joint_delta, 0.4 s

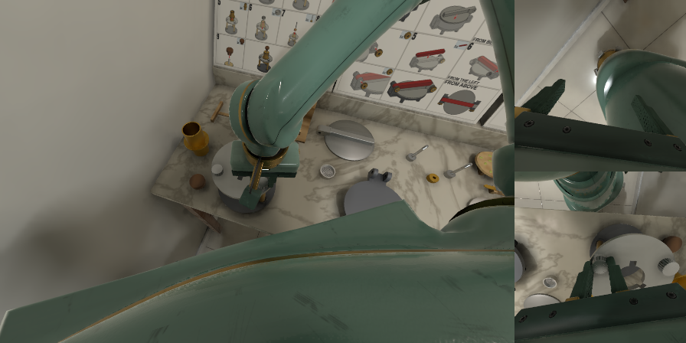R joints 117 18 -118 135 109 -73 -30, 284 -71 962, 0 0 -100, 29 96 0, 24. L joints -14 14 -27 63 15 -45 39, 118 235 468, 0 0 -100, 0 -100 0, 110. Torso joints 336. Base. Head -15 64. Camera 127 -16 1351, 42 -11 -90, -26 -97 0

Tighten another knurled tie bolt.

R502499500501501501507512 B500500500 E500500
